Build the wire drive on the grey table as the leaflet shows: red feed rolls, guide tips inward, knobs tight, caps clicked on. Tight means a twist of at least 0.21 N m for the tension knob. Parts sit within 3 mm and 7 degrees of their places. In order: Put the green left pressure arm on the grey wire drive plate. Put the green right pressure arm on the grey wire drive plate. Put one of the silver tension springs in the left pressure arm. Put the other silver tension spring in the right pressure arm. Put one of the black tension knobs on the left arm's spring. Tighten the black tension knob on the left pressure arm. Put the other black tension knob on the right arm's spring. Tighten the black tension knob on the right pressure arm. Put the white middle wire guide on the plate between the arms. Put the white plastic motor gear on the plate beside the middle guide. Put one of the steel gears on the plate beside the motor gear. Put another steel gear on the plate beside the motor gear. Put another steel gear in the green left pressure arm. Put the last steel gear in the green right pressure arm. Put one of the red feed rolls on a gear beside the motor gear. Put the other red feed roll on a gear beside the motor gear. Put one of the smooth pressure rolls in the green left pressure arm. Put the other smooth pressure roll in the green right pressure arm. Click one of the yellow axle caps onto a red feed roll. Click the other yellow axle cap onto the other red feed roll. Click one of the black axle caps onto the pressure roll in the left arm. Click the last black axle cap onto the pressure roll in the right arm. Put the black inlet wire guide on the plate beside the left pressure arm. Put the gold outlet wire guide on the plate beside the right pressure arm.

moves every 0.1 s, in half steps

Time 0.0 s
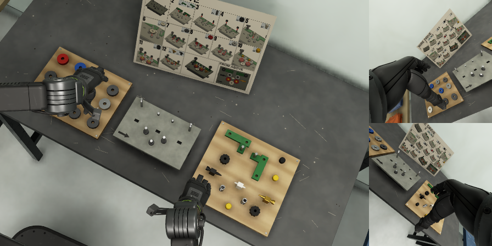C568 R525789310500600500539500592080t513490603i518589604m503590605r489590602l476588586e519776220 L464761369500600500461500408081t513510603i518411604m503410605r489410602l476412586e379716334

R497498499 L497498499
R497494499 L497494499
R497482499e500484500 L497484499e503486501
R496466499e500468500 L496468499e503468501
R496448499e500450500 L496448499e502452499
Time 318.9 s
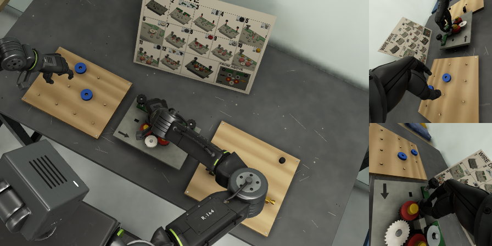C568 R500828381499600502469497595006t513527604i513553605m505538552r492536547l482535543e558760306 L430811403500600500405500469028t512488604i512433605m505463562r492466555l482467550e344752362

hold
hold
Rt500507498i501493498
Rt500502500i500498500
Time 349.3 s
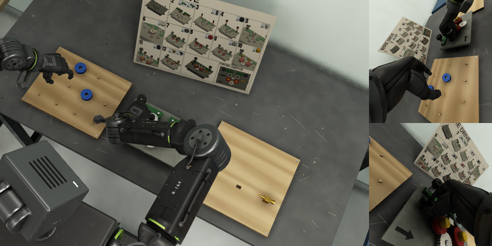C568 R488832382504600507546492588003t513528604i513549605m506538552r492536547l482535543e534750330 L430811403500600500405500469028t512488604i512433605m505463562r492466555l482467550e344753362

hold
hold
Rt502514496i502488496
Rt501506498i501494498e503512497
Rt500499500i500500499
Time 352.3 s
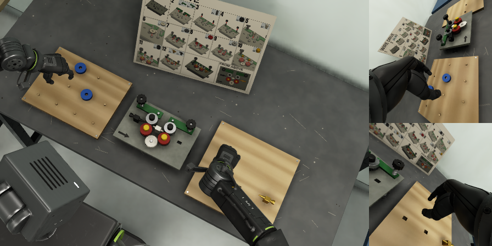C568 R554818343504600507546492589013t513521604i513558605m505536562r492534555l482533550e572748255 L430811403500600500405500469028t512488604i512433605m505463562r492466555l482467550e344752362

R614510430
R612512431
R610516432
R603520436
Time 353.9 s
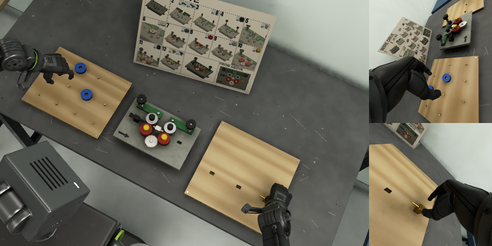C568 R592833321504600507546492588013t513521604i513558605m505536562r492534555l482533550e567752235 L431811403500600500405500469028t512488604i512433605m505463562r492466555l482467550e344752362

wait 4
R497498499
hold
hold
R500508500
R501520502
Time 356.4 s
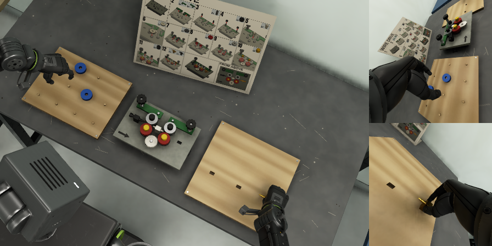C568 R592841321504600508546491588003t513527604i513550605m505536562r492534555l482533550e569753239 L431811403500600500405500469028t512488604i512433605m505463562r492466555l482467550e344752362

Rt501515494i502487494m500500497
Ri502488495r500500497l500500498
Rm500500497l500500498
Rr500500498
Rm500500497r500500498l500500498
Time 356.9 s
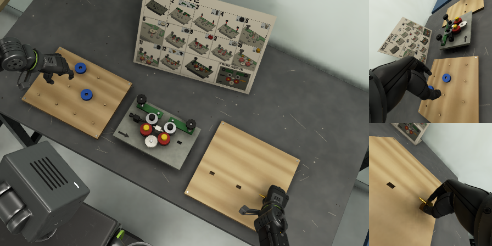C568 R592841321504600508546491588002t513528604i513550605m505537558r492534552l482533547e569753239 L431811403500600500405500469028t512488604i512433605m505463562r492466555l482467550e344752362

hold
Rm500500497r500500498l500501498
hold
R498488501m500500498r500500498l500501498
R498470501
R489444506
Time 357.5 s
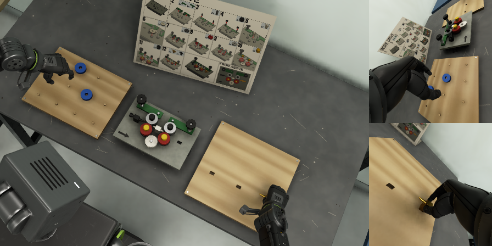C568 R592839321504600508546491588002t513529604i513550605m505537554r492534548l482534543e568752238 L431811403500600500405500469028t512488604i512433605m505463562r492466555l482467550e344752362

R471420515m500501499r499501499
R444412530
R418422547
R399440559
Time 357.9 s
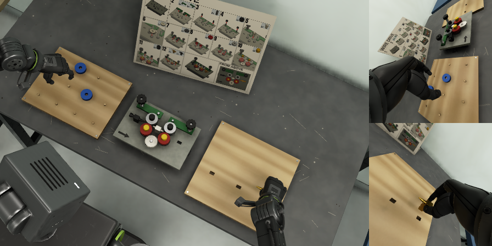C568 R585827325504600508546491588002t513529604i513550605m505538553r491535548l482535543e567751234 L431811403500600500405500469028t512488604i512433605m505463562r492466555l482467550e344752362

R387458567499500498500
R382472571
R380482571
R380490571
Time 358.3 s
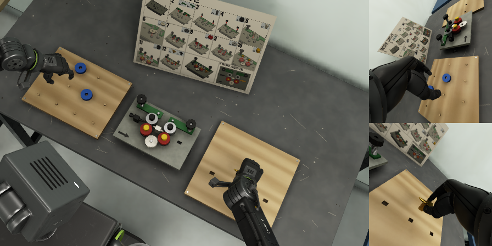C568 R566821337505600507546491588002t513529604i513550605m505538553r491535548l482535543e570751245 L431811403500600500405500469028t512488604i512433605m505463562r492466555l482467550e344752362

R380494571
R380498571
R380500571502498499500
R383502568e490516635
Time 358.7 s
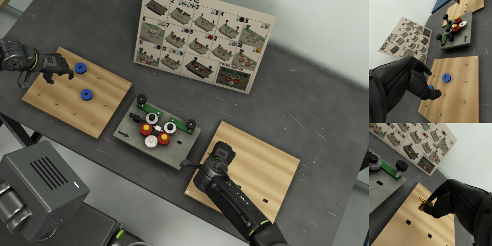C568 R547821349505600508546491588002t513529604i513550605m505538553r491535548l482535543e572753265 L431811403500600500405500469028t512488604i512433605m505463562r492466555l482467550e344752362

R390504564e483510631
R402504556e472510624
R414508548e471512606
R429512539
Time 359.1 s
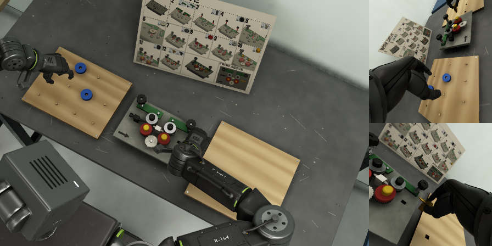C568 R530822359506600508546490588002t513529604i513550605m505538553r491535548l482535543e569755285 L430811403500600500405500469028t512488604i512433605m505463562r492466555l482467550e344752362

R443516533502500499500
R460518521
R478520511
R490518503
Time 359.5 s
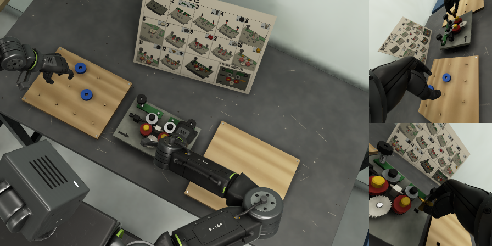C568 R523825364506599508546490588002t513529604i513550605m505538553r491535548l482535543e565758294 L430811403500600500405500469028t512488604i512433605m505463562r492466555l482467550e344752362

R497516499500500500500t502513496r500501499l500501500
hold
hold
hold
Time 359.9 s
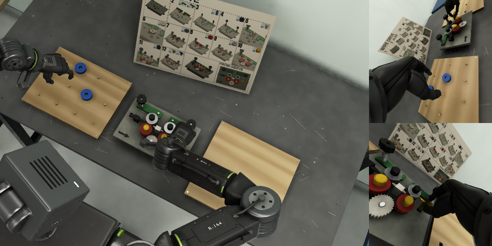C568 R522827364506599508546490588003t513529604i513550605m505538553r491535547l481535543e565759295 L430811403500600500405500469028t512488604i512433605m505463562r492466555l482467550e344752362

hold
hold
hold
R503500495
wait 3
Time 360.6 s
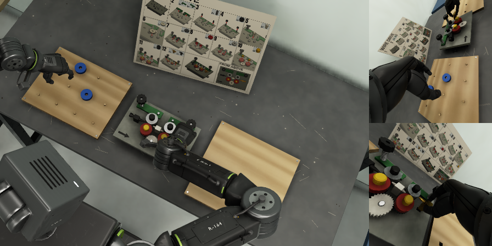C568 R522827364506599508546490588003t513529604i513550605m505538553r491536547l481536543e565759295 L430811403500600500405500469028t512488604i512433605m505463562r492466555l482467550e344752362

R499498498
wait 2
R501500497499500498500
R501502497501500496500
R499506498
R499508498
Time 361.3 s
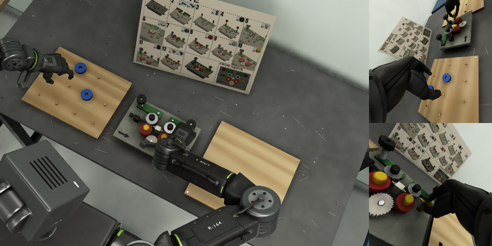C568 R522828364508599508546489588003t513529604i513550605m505538553r491536547l481536543e564760295 L430811403500600500405500469028t512488604i512433605m505463562r492466555l482467550e344752362

R499510498
R501510497
R501510497
R499510498
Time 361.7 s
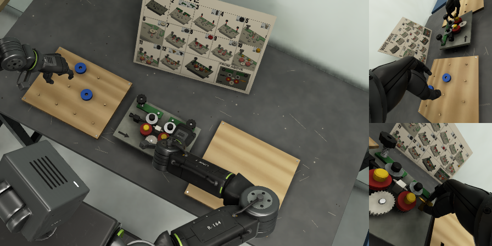C568 R522830364508599508546489588003t513529604i513550605m505538553r491536547l481536543e564761296 L430811403500600500405500469028t512488604i512433605m505463562r492466555l482467550e344752362

R499510498
R499510498
R499508498
hold
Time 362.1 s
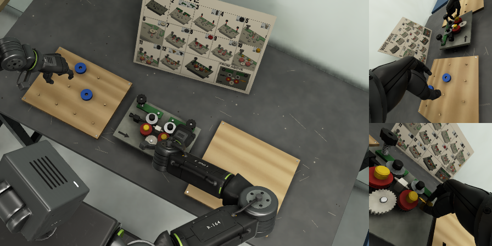C568 R522832364508599508546489588003t513529604i513550605m505538553r491536547l481536543e564762296 L430811403500600500405500469028t512488604i512433605m505463562r492466555l482467550e344752362

hold
hold
Rt501510497i501491497
Rt500504499i500497499
Rt500499500i500501500
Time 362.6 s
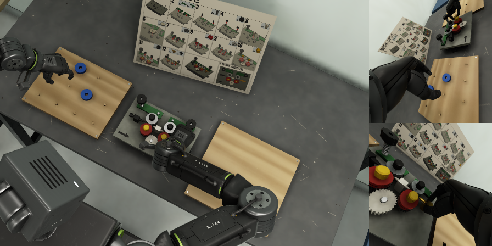C568 R522832364508599509546489588004t513528604i513551605m505538553r491536547l481536543e564762296 L430811403500600500405500469028t512488604i512433605m505463562r492466555l482467550e344752362

Rt500499500i500501500
R501500497t500498500i500501500
Rt500498500i500502500
hold
Rt500498500i500501500m500500501r500500501l500499501
R501496497t500498500i500501500m500500503r500498503l501498504
R501480496m500499504r500499505l500499503e501486502
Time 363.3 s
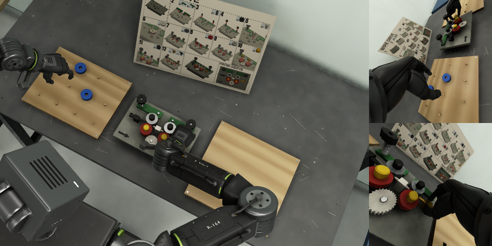C568 R522832364508599508546489588009t513524604i513554605m505538554r491535548l482534544e564762296 L430811403500600500405500469028t512488604i512433605m505463562r492466555l482467550e344752362

R501460496500498500500i500501500m500499506r500499503l501499504e506472498
R508432491498488501500r500500502l500499503e518452478
R519410486498478501500m500501503r500500502l501499502e527438454
R540400473497470503500m500500502l500500501e535428420
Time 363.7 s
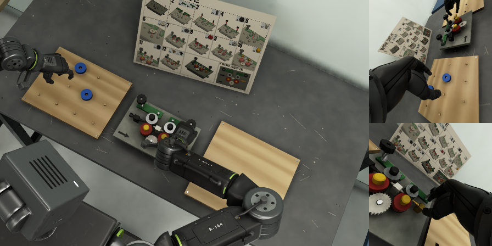C568 R523825364508599508543489590009t513524604i513555605m505536559r492534552l482533548e566756293 L430811403500600500405500469028t512488604i512433605m505463562r492466555l482467550e344752362

R560404458497468503500m500500502r500500502l500500502
R581422443495466504500
R594442433495466504500m500500502r500500502
R605462427495466504500m500500501
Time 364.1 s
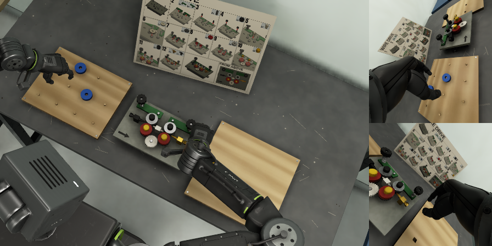C568 R535809356505600507523492597010t513524604i513555605m505536562r492534555l482533550e572746272 L430811403500600500405500469028t512488604i512433605m505463562r492466555l482467550e344752362

R609478426497466503500
R609490426497466503500
R607496428496466501500
R600502433494464502500
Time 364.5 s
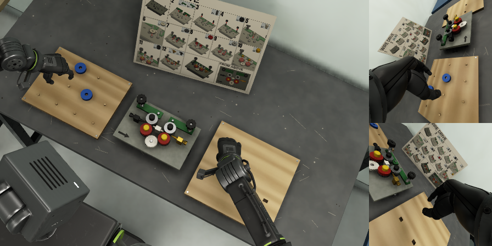C568 R553807344502600505504495600010t513524604i513555605m505536562r492534555l482533550e571746248 L431811403500600500405500469028t512488604i512433605m505463562r492466555l482467550e344752362

R592504439494464502500
R580506447496464501500
R567508454496466499500
R554512460496466499500
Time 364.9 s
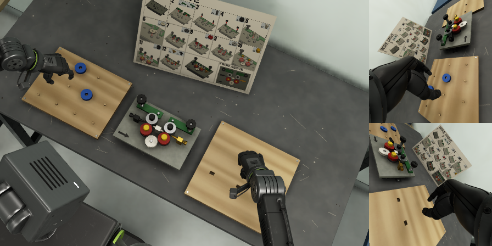C568 R567808334500600503484498599010t513524604i513555605m505536562r492534555l482533550e568748238 L431811403500600500405500469028t512488604i512433605m505463562r492466555l482467550e344752362

R542514468496466499500
R529512478496476499500
R515510489
R506508494
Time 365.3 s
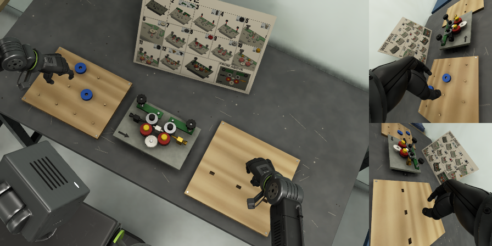C568 R573810330500600500470500595010t513524604i513555605m505536562r492534555l482533550e568748238 L431811403500600500405500469028t512488604i512433605m505463562r492466555l482467550e344752362

R501506497500498500500
hold
hold
hold
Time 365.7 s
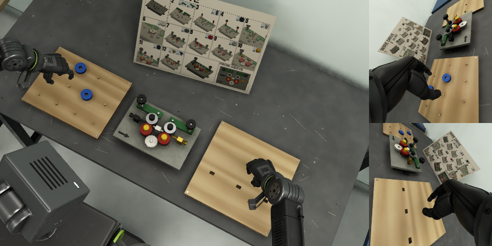C568 R573811330500600500469500595010t513524604i513555605m505536562r492534555l482533550e569748238 L431811403500600500405500469028t512488604i512433605m505463562r492466555l482467550e344752362

hold
hold
hold
R496498499
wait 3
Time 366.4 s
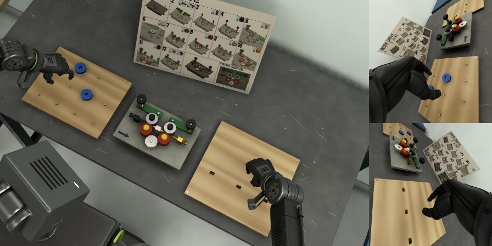C568 R573811330500600500469500595010t513524604i513555605m505536562r492534555l482533550e569748238 L431811403500600500405500469028t512488604i512433605m505463562r492466555l482467550e344752362

hold
hold
hold
hold
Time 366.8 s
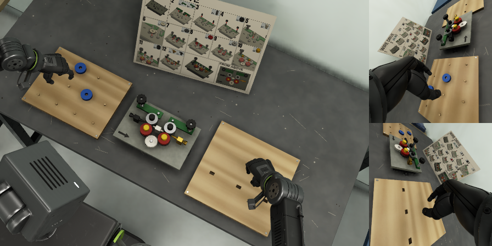C568 R573811330500600500469500595010t513524604i513555605m505536562r492534555l482533550e569748238 L431811403500600500405500469028t512488604i512433605m505463562r492466555l482467550e344752362

hold
hold
hold
hold
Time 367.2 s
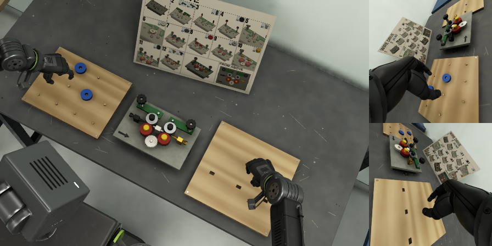C568 R573811330500600500469500595010t513524604i513555605m505536562r492534555l482533550e569748238 L431811403500600500405500469028t512488604i512433605m505463562r492466555l482467550e344752362

done
